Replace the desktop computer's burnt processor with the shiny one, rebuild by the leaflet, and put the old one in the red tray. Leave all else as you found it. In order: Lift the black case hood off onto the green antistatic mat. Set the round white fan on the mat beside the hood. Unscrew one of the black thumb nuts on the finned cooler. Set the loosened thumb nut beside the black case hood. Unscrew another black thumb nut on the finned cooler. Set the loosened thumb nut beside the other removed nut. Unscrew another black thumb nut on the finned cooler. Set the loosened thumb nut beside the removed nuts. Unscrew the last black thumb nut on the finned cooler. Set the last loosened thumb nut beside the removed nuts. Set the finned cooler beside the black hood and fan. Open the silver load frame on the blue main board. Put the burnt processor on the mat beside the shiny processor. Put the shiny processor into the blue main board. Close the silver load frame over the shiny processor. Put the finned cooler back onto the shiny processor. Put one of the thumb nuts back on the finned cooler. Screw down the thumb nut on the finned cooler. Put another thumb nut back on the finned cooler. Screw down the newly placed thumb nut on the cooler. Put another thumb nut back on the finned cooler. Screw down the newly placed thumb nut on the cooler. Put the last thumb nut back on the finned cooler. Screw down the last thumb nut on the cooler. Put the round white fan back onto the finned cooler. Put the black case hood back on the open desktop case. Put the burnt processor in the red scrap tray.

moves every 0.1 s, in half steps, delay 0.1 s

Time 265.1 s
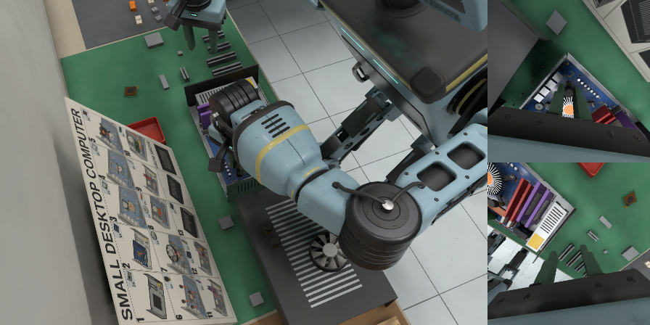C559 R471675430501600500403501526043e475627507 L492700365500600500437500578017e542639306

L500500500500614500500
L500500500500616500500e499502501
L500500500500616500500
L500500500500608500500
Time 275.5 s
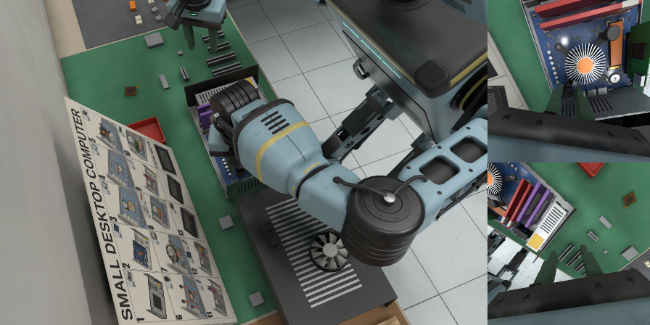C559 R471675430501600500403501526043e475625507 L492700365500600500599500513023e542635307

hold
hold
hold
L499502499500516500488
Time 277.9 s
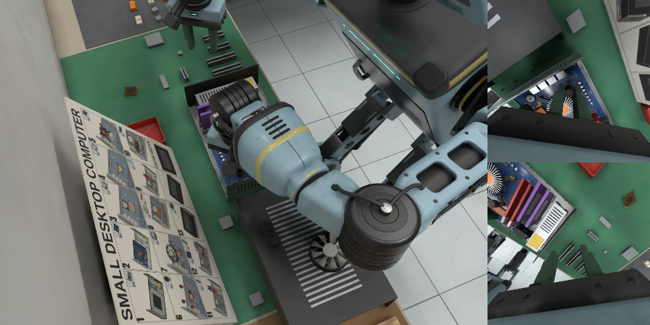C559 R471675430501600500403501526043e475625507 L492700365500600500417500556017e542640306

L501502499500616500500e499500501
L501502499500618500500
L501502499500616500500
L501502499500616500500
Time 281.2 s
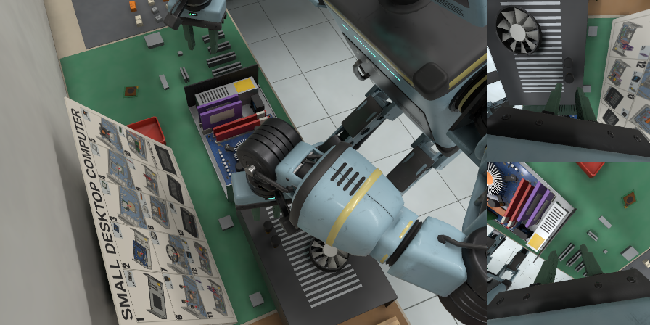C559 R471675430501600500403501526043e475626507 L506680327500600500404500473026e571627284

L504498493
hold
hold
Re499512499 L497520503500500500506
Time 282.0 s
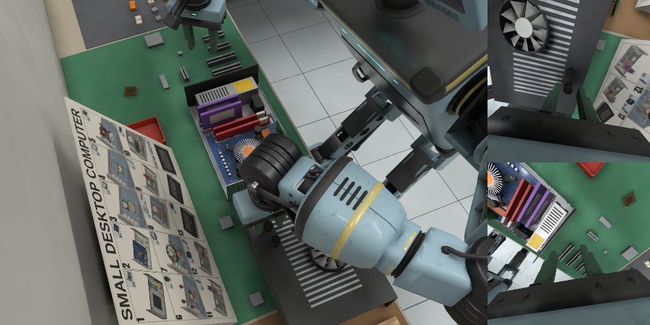C559 R471675430501600500403501526043e475627507 L505686325500600500407500463032e570631283

hold
hold
hold
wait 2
L500500500500500500485
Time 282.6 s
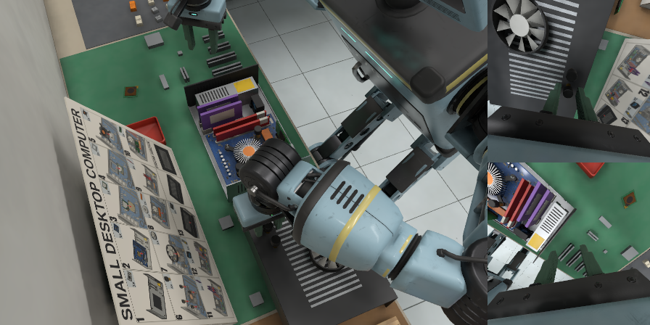C559 R471675430501600500403501526043e475627507 L506688326500600501407500463029e570632283

hold
hold
hold
L497490506500496500500
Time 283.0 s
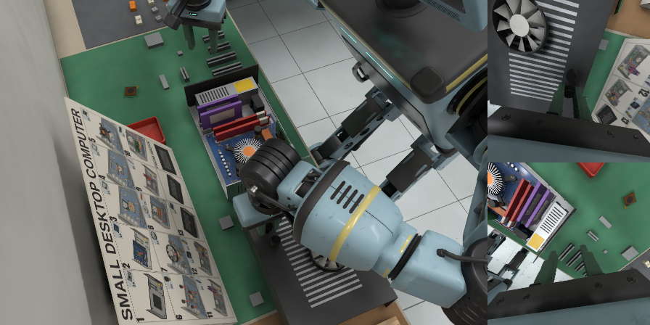C559 R471675430501600500403501526043e475627507 L506688326500600501407500463017e570632283

L494474519500486500500
L487472532499464501500
L485484543499436499500e469480523
L482494553500416500500e463478529
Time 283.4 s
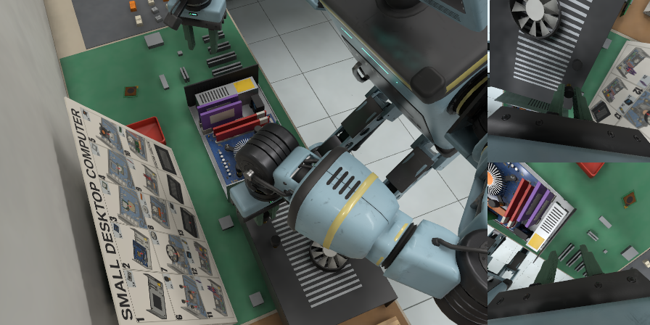C559 R471675430501600500403501526043e475627507 L503683332500600500420500440017e566629286

L476498562500406500500e458476535
L474502568500406500500e453480541
L471502571500406500500e449486545
L471502574501404501500e450484549
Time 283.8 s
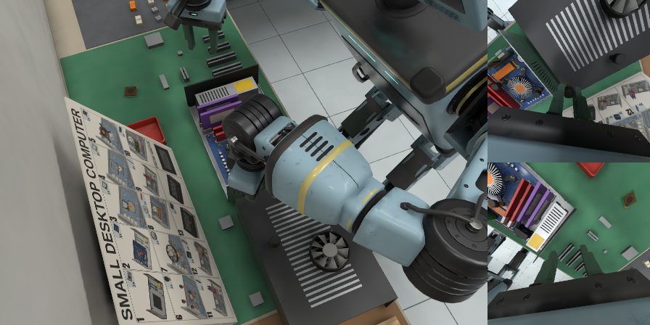C559 R471675430501600500403501526043e475627507 L498683346500600499477499403017e555624295

L473500575501404501500e452482553
L474500576501406501500e455482556
L474498576500406500500e455482562
L473498575500404500500e459482563
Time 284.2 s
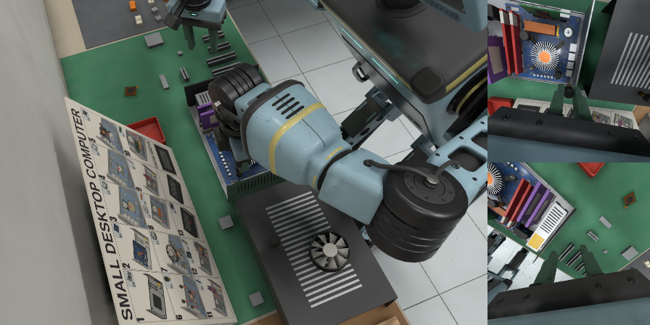C559 R471675430501600500403501526043e475627507 L492683362500600500546500411017e545620307

L473500572501404501500e464480564
L475504564501404501500e469482561
L479510556501404501500
L481526548500406500500
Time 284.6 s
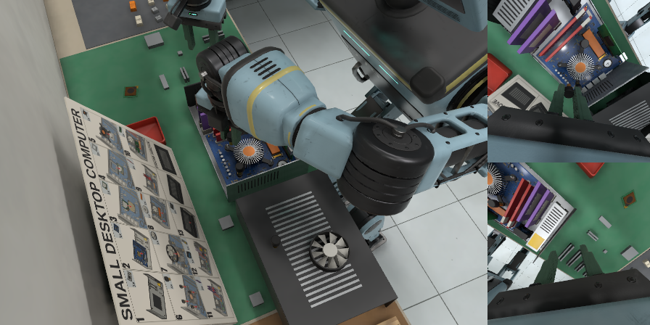C559 R471675430501600500403501526043e475627507 L487684376500600500593500463017e538617320

L485550540500412500500
L492560527500430500500e480516531
L496552513501454501500e490508518
L500532503501476501500e496506504
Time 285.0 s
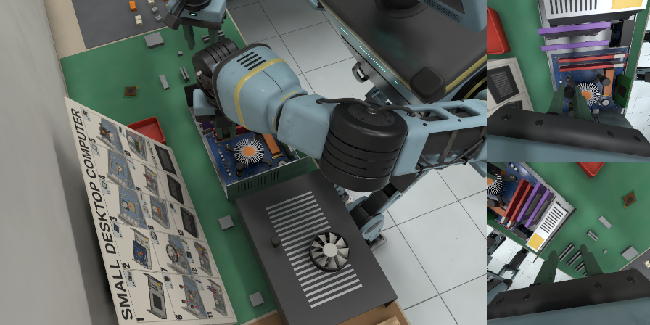C559 R471675430501600500403501526043e475627507 L484695383500600500599500514017e534619327

L501514499500490500500e499506499
hold
L500500500
hold
L501502501
L501508501
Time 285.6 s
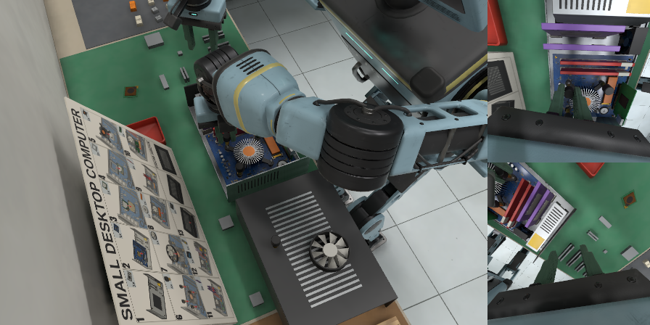C559 R471675430501600500403501526043e475627507 L485697382500600500598500518017e534620327

L501510501
L500510500
L499510499
L500500500
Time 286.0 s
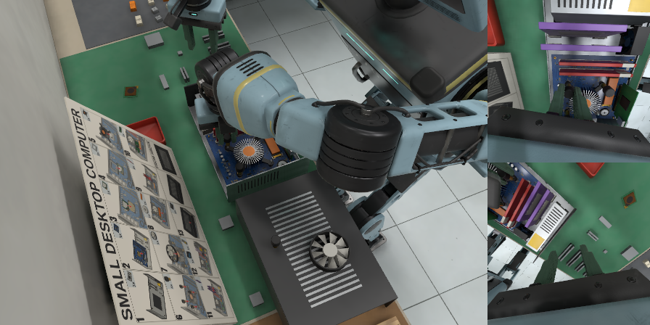C559 R471675430501600500403501526043e475627507 L485699383500600500598500518017e534621327

hold
hold
hold
hold
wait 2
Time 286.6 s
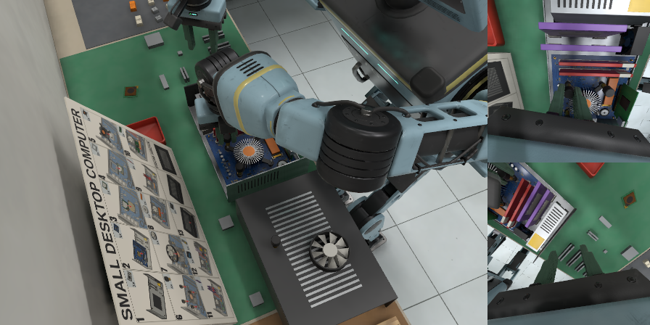C559 R471675430501600500403501526043e475627507 L485698383500600500598500518017e534621327

L499498499499500501500
L497496497
L499500499
L499506499
L500508497
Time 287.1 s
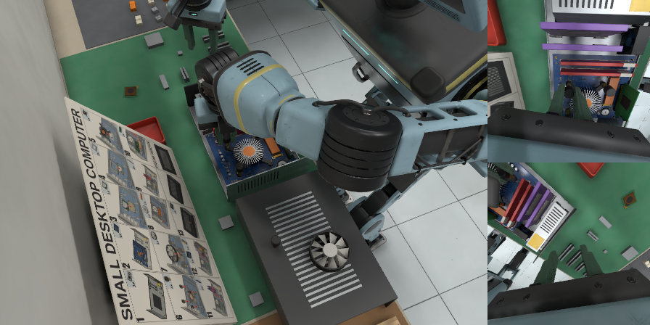C559 R471675430501600500403501526043e475627507 L484699382500600500598500518017e534621327

L500508500
L500506500
hold
L499500499
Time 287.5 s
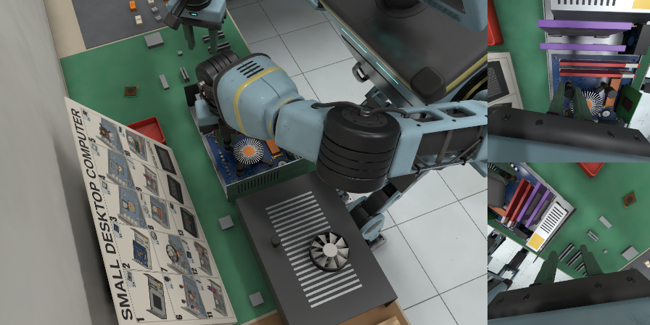C559 R471675430501600500403501526043e475627507 L485700382500600500598500518017e534622327

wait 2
L499500499500514500500
L499500499500534500500
L499502499500568500500
L499502499500600500500e500514492
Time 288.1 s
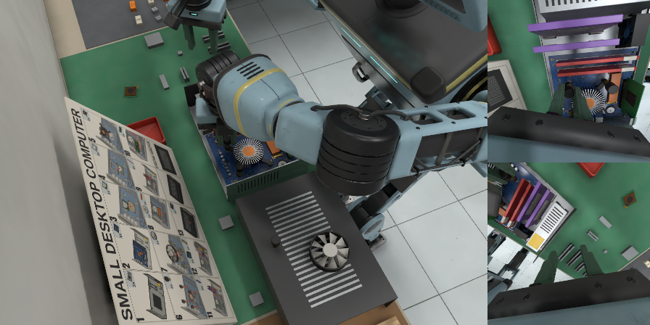C559 R471675430501600500403501526043e475627507 L485700382500600500600500491017e533624326

L499502499500618500500
L499502499500622500500
L499500499500620500500e499522489
L499500499500622500500
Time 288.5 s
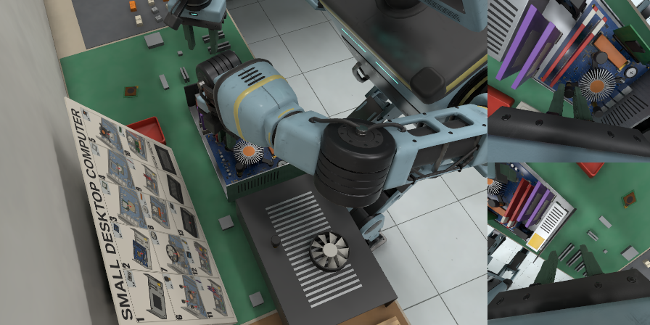C559 R471675430501600500403501526043e475627507 L485700382500600500558500418017e533628324

L499500501500622500500e500514494
L499500501500622500500
L499500501500620500500e500516494
L500500500500620500500
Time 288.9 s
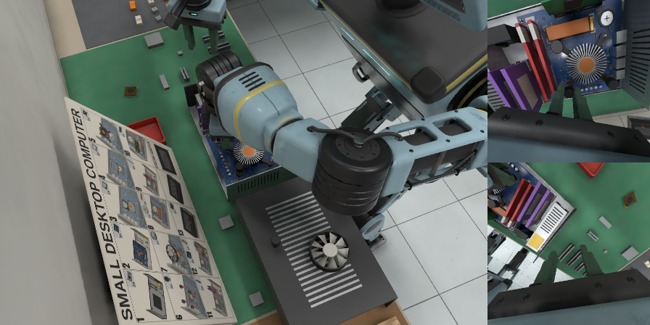C559 R471675430501600500403501526043e475627507 L485700382500600500471500404017e533631323

L500500500500620500500e498514496
L500500500500620500500
L500500500500620500500e499512499
L500500500500620500500
